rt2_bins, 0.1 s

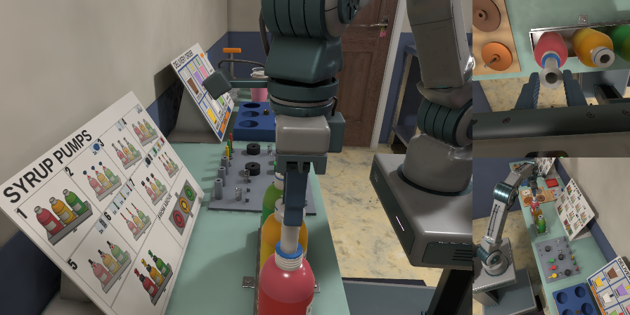R 438 439 1034, 0 0 -100, 0 -100 0, 32. Camera 471 777 1265, 9 -89 -45, -100 -10 0

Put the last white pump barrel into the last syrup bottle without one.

0 128 128 119 128 128 128 255
